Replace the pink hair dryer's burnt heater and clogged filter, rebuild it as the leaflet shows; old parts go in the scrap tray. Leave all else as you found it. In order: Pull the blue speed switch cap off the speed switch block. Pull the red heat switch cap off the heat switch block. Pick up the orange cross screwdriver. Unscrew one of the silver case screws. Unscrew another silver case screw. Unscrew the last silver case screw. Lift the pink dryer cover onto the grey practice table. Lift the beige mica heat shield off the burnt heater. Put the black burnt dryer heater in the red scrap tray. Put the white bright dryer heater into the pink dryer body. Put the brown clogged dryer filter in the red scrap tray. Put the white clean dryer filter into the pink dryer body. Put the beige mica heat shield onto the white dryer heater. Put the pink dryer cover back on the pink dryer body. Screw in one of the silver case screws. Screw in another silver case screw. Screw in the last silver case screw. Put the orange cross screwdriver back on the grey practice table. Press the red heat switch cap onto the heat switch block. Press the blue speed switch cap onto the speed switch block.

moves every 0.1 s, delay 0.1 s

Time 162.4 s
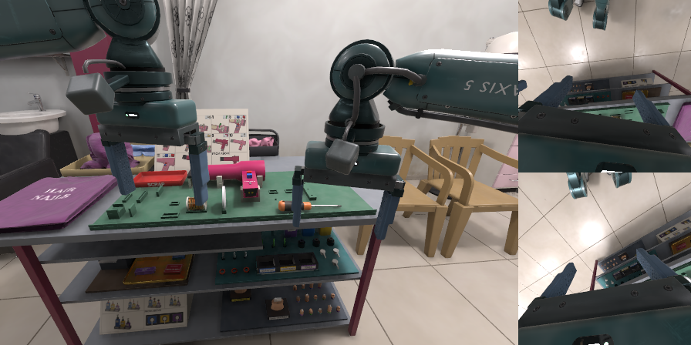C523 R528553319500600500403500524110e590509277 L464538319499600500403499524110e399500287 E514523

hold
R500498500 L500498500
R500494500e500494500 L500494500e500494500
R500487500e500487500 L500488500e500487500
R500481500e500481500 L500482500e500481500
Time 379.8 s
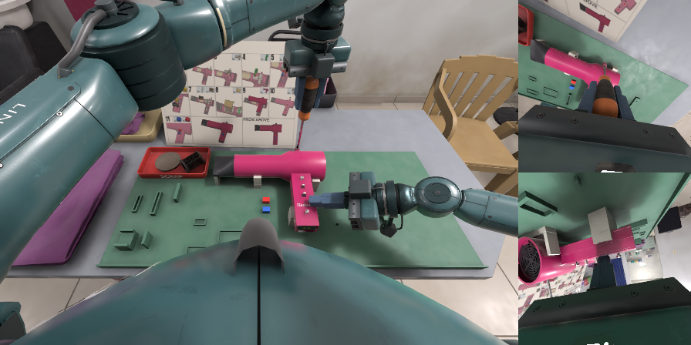C552 R527605314414545524473501404000e629555255 L525572356499600501600501492029e467527310 E500552

L500495499499509500500
L501495499499477499500
L501498500500453500500
L501500501500443500500e503497500
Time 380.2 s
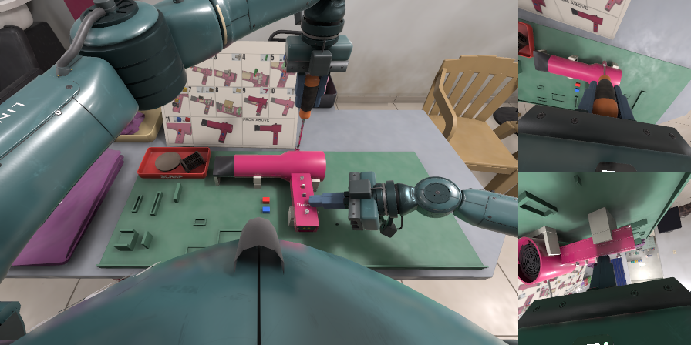C552 R527605314414545524473501404000e629555255 L525571356499600500594501533029e467526310 E500552

L502500502500441500500
L501499502500441500500
L501499502500441500500
L500500502500441500500e503498500
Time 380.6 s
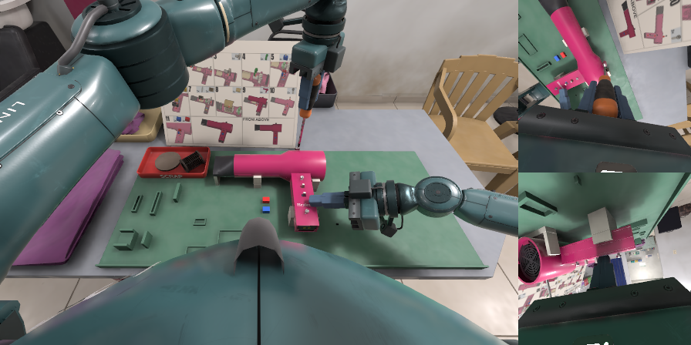C552 R527604314414545524473501404000e629554255 L526570356500600501544500590029e468526309 E500552

L500501501499441500500
L500500502499441500500
L500500502500441500500
L499500501500440500500e499497501
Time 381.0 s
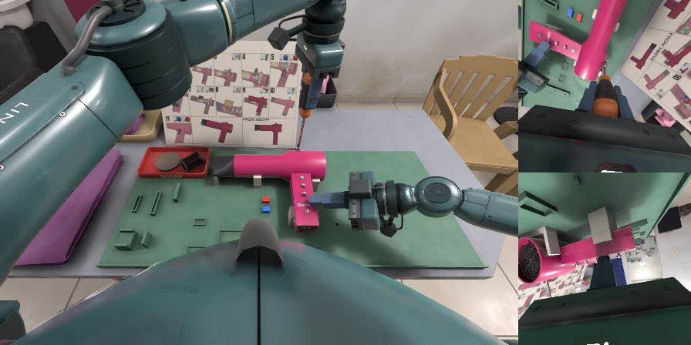C552 R527604314414545524473501404000e629554255 L526571357500600501449499586029e469526309 E500552

L498500501500440500500
L498499501499441500500
L499500501499441500500
L499501500500441500500e498497501
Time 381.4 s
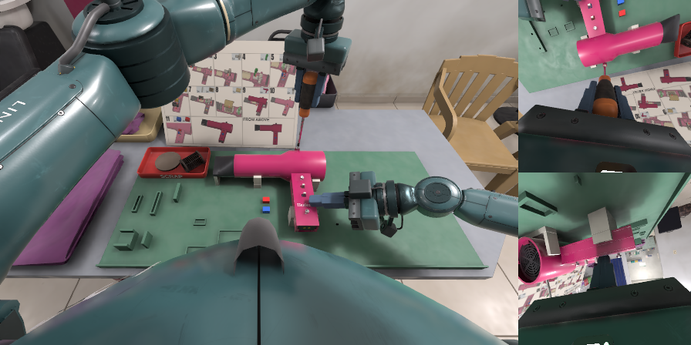C552 R527604314414545524473501404000e629554255 L525571357500600500401499515029e469525309 E500552

L499500500500441500500
L498499500500440500500
L498500499499440500500
L499501499499441500500e497497500
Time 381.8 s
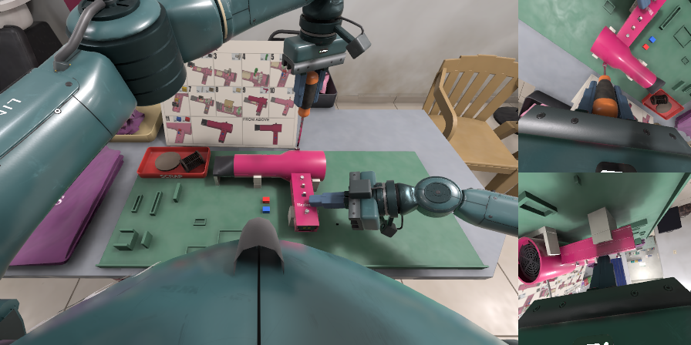C552 R527604314414545524473501404000e629554255 L524571357499600500426500433029e467525309 E500552

L500500499500441500500
L500499499500441500500
L500500499500445500500
L500500499500465500500
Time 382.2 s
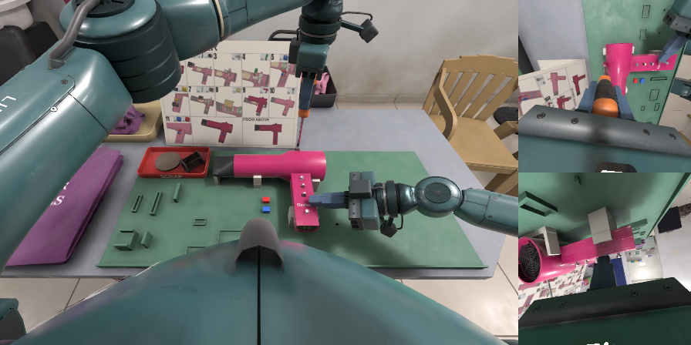C552 R527604314414545524473501404000e629554255 L524571357500600500491500400029e466524310 E500552

L500500500500487500500
hold
hold
L500504500500500500500
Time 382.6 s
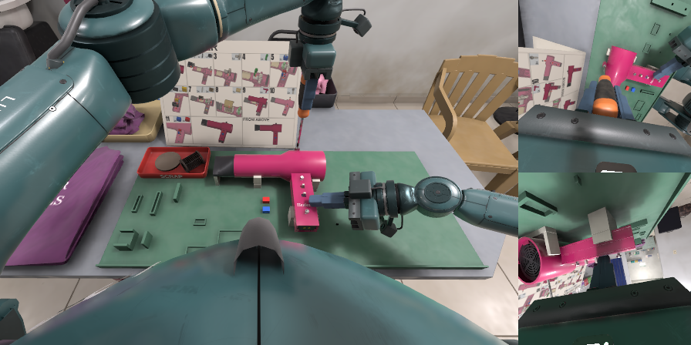C552 R527604314414545524473501404000e629554255 L524571356500600501503501400029e466524310 E500552

L500507500500504500500
L500506501500524500500
L500503501500546500500e502499500
L501502502500557500500
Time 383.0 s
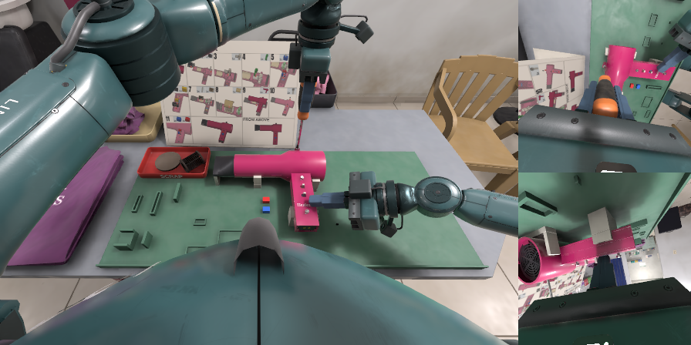C552 R527604314414545524473501404000e629554256 L524572357500600501459501409029e466525310 E500552

L501502502500560500500
L501502501500560500500
L502502501500560500500
L502502501500560500500e504500499
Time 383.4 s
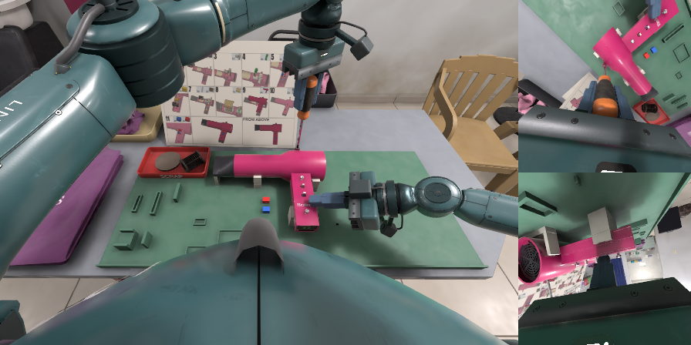C552 R527604314414545524473501404000e630554256 L524572357499600500407500464029e467526310 E500552

L502502501500560500500
L502502501500560500500
L502502500500560500500
L502502500500560499500e499500500
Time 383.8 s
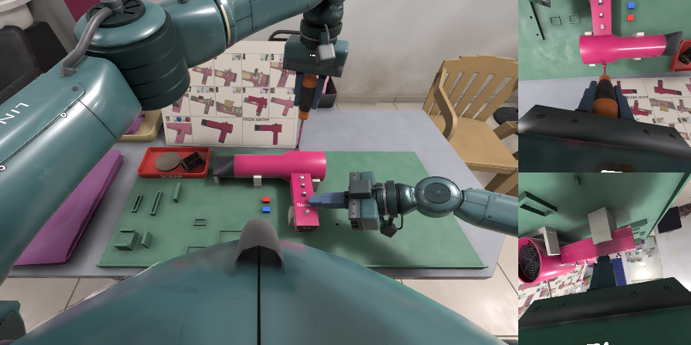C552 R527604314414545524473501404000e629554256 L525572357499600500413499549029e469526309 E500552

L502502500500560499500
L502502499500560500500
L502502499500560500500
L502502499500560499500e498500501
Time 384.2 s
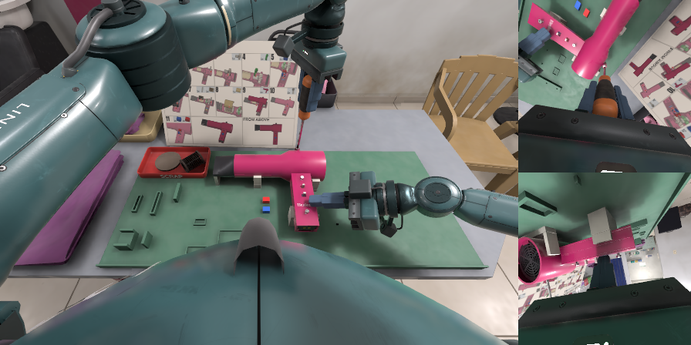C552 R527604314414545524473501404000e629554256 L525572357499600501494499600029e469526309 E500552

L501502499500560499500
L501502498500560499500
L501502498500559500500
L500502499499559500500e499500500
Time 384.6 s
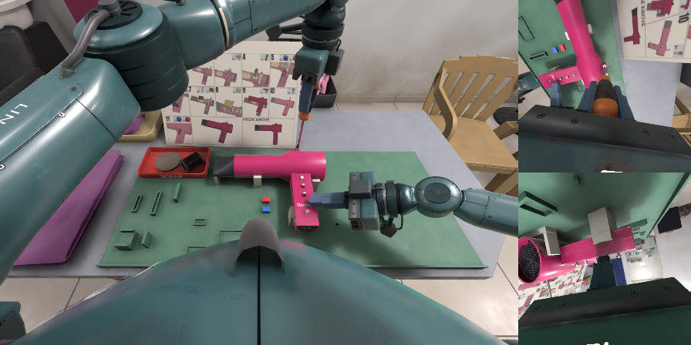C552 R527605314414545524473501404000e629554256 L525572356499600501566500576029e468527310 E500552

L500502499499560499500
L499502499499560499500
L499501499500556500500
L500498499499535500500
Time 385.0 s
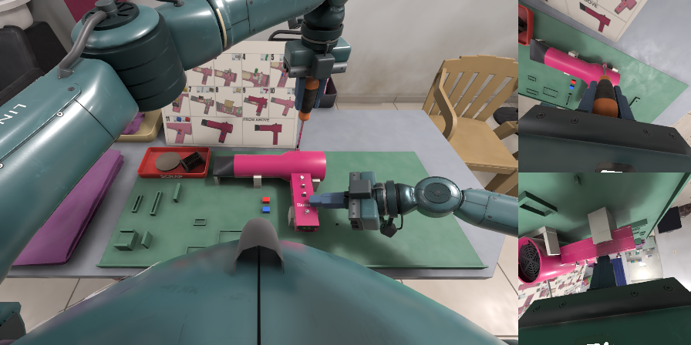C552 R527605314414545524473501404000e629554255 L525572356499600501600501499029e466527310 E500552

L500495500499509500500
L501495500499478499500e502494499
L501497500500453500500e502495499
L501499501500443500500
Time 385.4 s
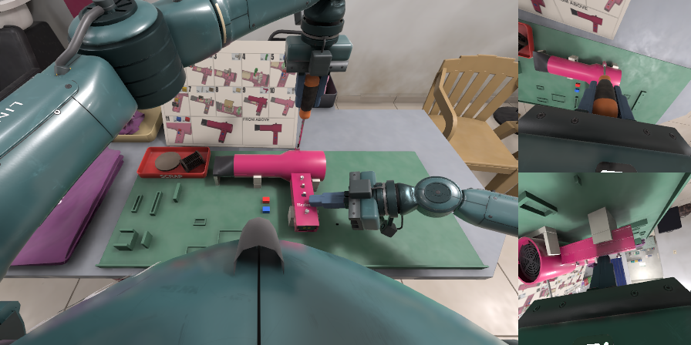C552 R527604314414545524473501404000e629555255 L525571356499600501594500533029e467526310 E500552

L502500501500441500500
L501501502499441500500
L501501502499441500500e504498498
L500500502500441500500
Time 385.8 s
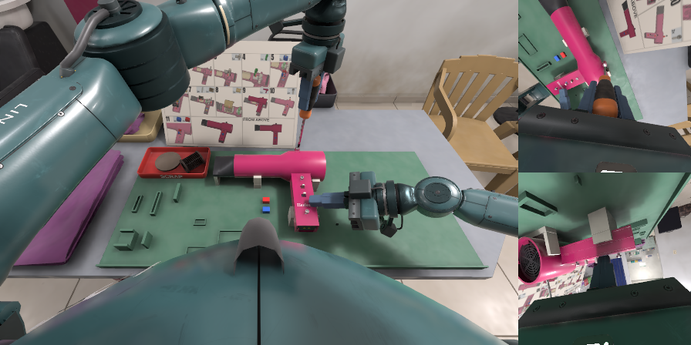C552 R527604314414545524473501404000e629554255 L526571356500600500544500590029e468526309 E500552

L500499501500441501500
L500500501499441500500
L500500502500440500500e501498499
L498500502500440500500
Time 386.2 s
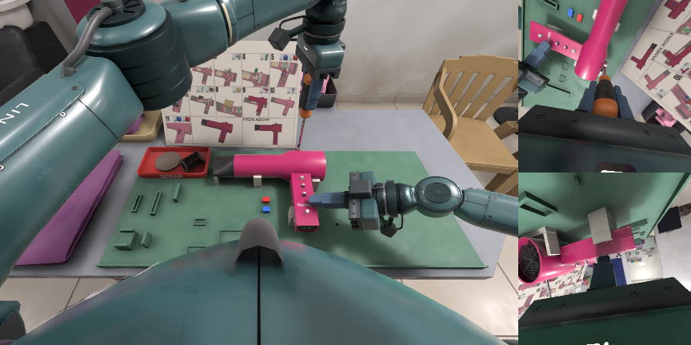C552 R527604314414545524473501404000e629554255 L525571357499600500459499591029e469525309 E500552

L499500501500441500500
L499500501499441500500e499498499
L499500501499441500500
L498500501500441500500
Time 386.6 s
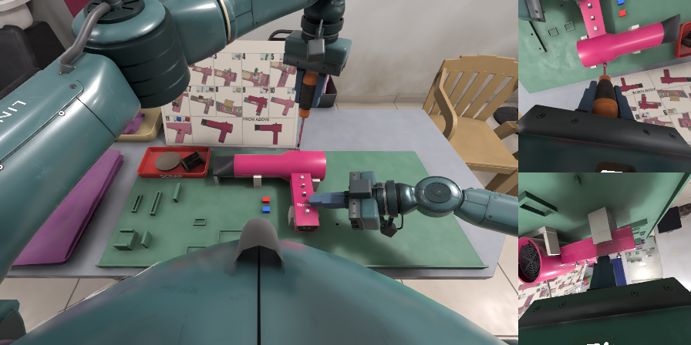C552 R527604314414545524473501404000e629554255 L525571357499600500403499526029e469525309 E500552

L498500500500440500500
L499500500500440500500e496497500
L499500499500441500500
L499500499500441500500
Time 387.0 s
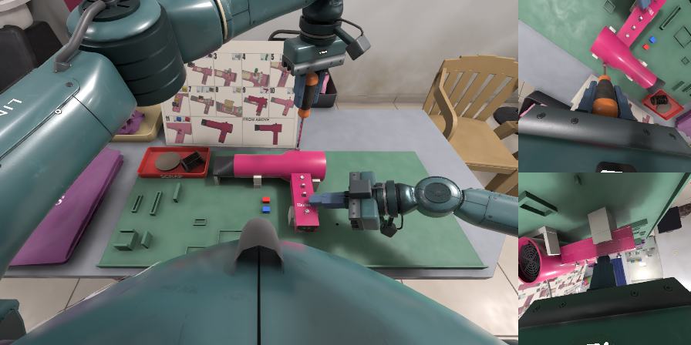C552 R527604314414545524473501404000e629554255 L524571357499600501426500433029e467524309 E500552

L499500499499441500500
L500500499499440500500e499497499
L500500499500444500500
L500500499500465500500
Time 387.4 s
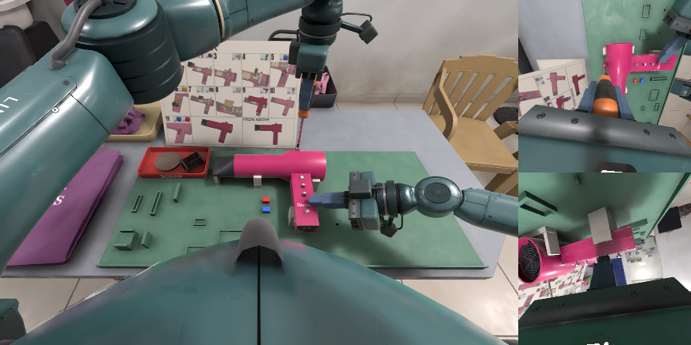C552 R527604314414545524473501404000e629554255 L524571356499600500492500400029e466524310 E500552

L500500500
L500500500500498500500
hold
hold
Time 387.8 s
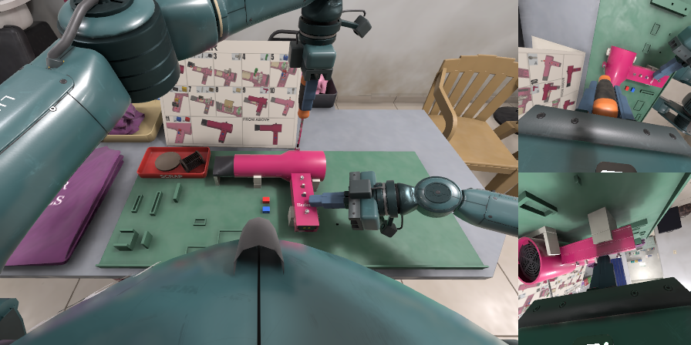C552 R527604314414545524473501404000e629554255 L524571356500600500503500400029e466524310 E500552

L500503501
L500507502500504500500
L501506502500522500500
L501502502500542500500
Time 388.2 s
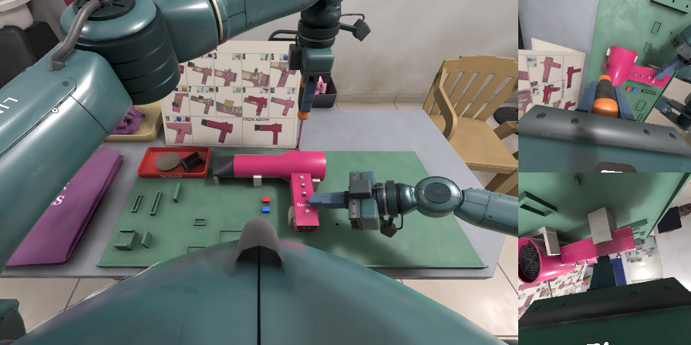C552 R527604314414545524473501404000e629554256 L524572357500600500490500401029e466525310 E500552

L501502502501552500500e502499500
L501502502500554500500
L502502502500554500500
L502502501500554500500
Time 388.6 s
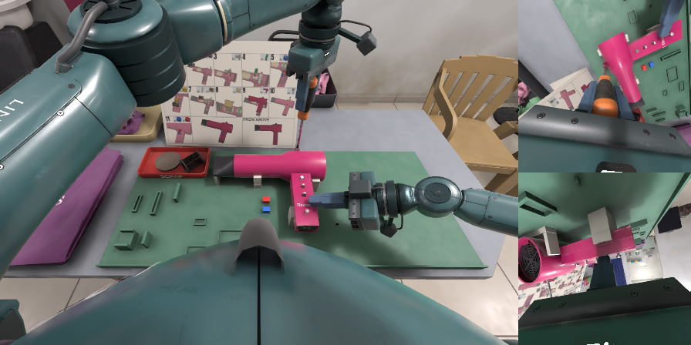C552 R527604314414545524473501404000e629554256 L524572357499600500417499445029e468525309 E500552

L502502501500554499500
L502502500500554499500
L503502500500553499500e500498499
L503502500500550499500
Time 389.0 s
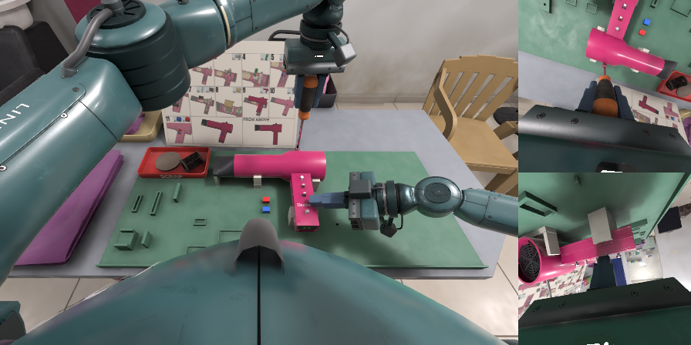C552 R527604314414545524473501404000e630554256 L525573357499600500402499521029e469526309 E500552

L502502500500532499500
hold
L502502500500502499500
hold
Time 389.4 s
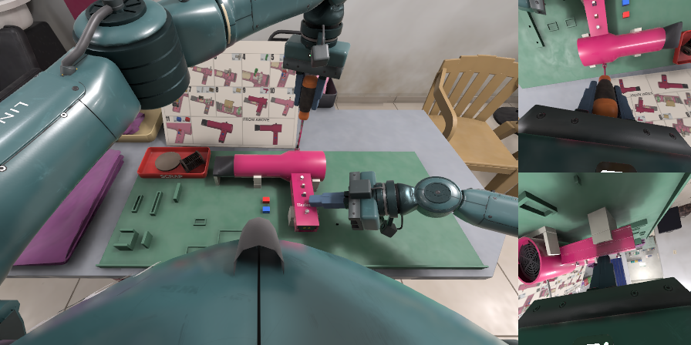C552 R527604314414545524473501404000e630554256 L525573357499600501408499539029e469526309 E500552

L502502500500503499500
L502502500500519499500
L502502499500536499500
L502502499500545499500
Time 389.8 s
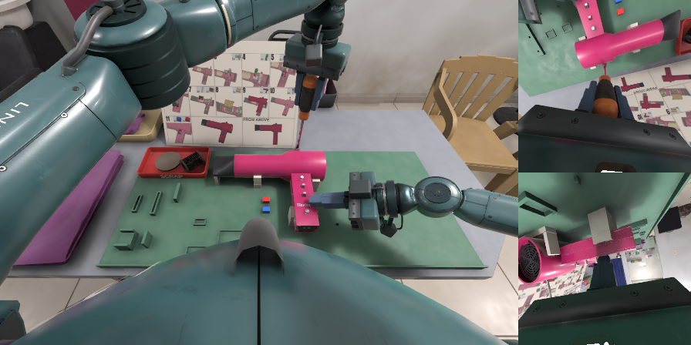C552 R527604314414545524473501404000e629554256 L525573357499600501427498569029e468526309 E500552

L502502499499544499500
L502502499499528499500
L502502499499511500500
hold
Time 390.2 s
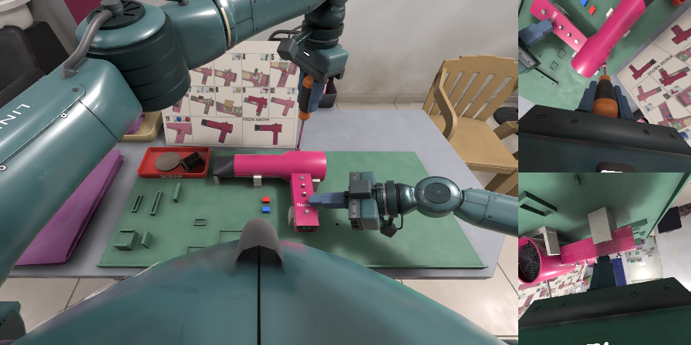C552 R527604314414545524473501404000e629554256 L526573357499600501454499589029e469527309 E500552

hold
L500502499499515499500
L500502499499530499500e498498501
L501502498500536500500
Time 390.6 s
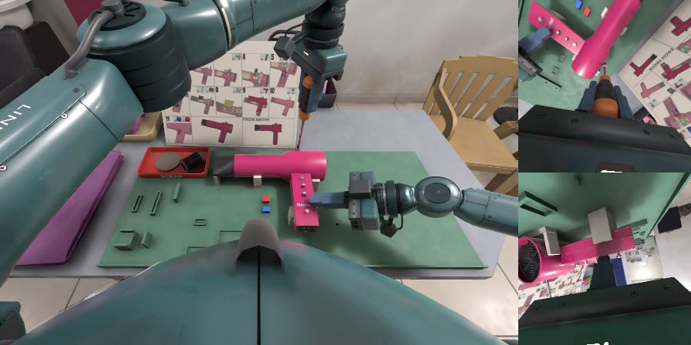C552 R527604314414545524473501404000e630554256 L526573357500600501479499598029e468526309 E500552

L501502498500534500500
L501502499499522500500
hold
hold
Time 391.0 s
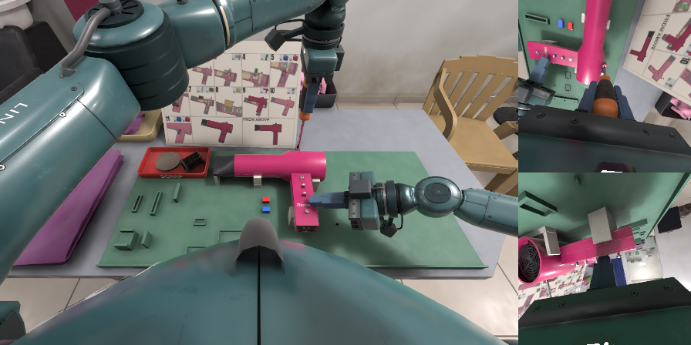C552 R527604314414545524473501404000e629554255 L526573357499600501504499600029e468526309 E500552

hold
L500501499499496500500
L500501499499491500500
L500501499499493500500
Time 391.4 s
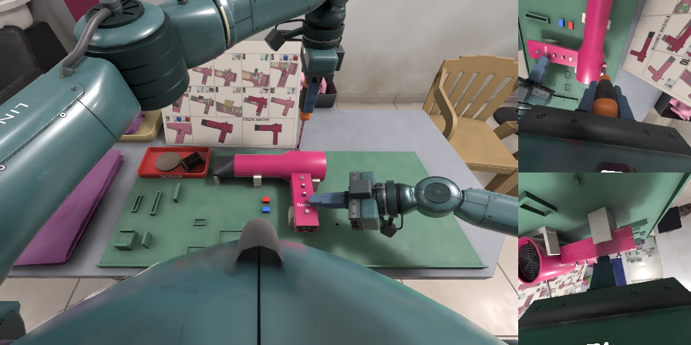C552 R527604314414545524473501404000e629554255 L526573356499600501496499600029e468526309 E500552

hold
L500498500499499500500
L500496500
L500494499
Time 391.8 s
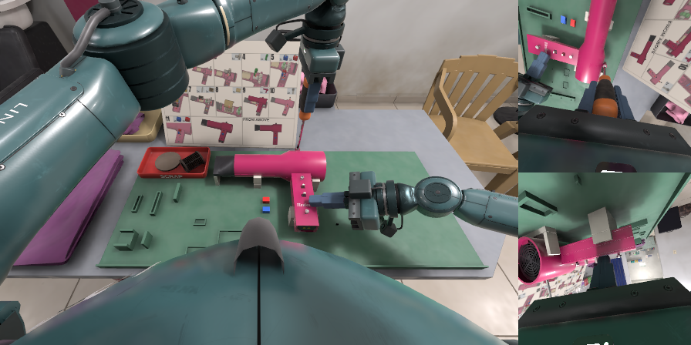C552 R527604314414545524473501404000e629554255 L526572356499600500495500600029e468526309 E500552

L501494500
L500496501
L500498500
hold
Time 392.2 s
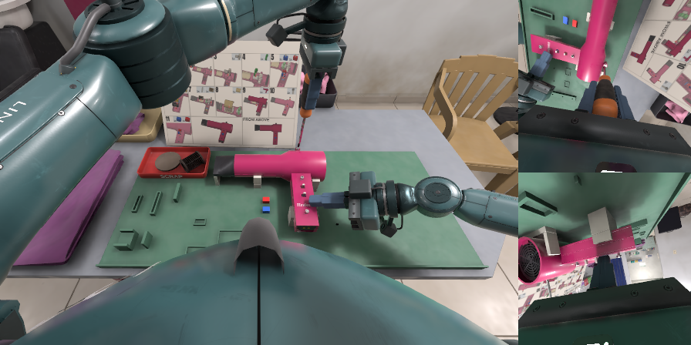C552 R527604314414545524473501404000e629554255 L526570356499600500495500600029e469525309 E500552

hold
L500492501501479500500
L500484501501458500500
L499483496501449500500e496488499
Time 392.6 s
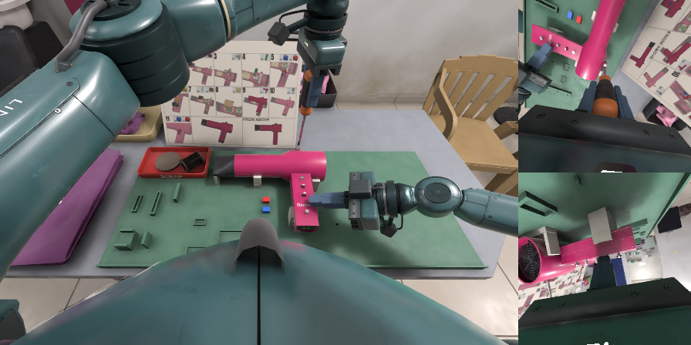C552 R527604314414545524473501404000e629554255 L526566356499600501456498590029e469524309 E500552

L499488491500447500500e490489500
L498494485500446499500e483492504
L498498481500446499500
L498500479499447499500
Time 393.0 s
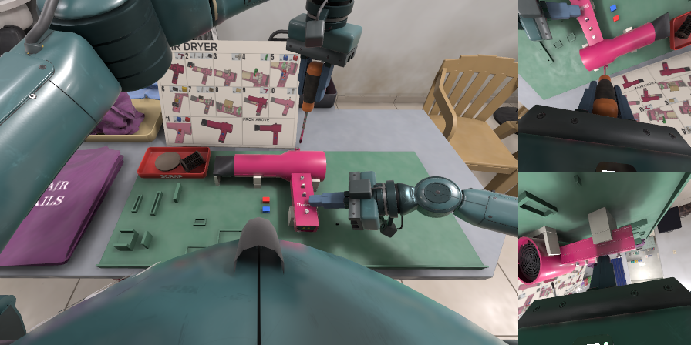C552 R527604314414545524473501404000e629554255 L525563350499600503409498541029e462520310 E500552

L499500478499447499500
L500500477499446499500e487494502
L499499477499446499500e488491501
L499499478499446500500e489491499
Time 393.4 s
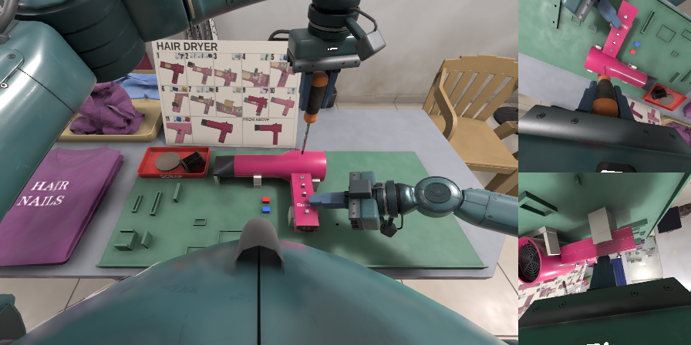C552 R527604314414545524473501404000e629554255 L524563340499600502407500463029e456518311 E500552

L499500479500446500500
L499503481500448500500
L499506483500454499500
L500510489499472499500
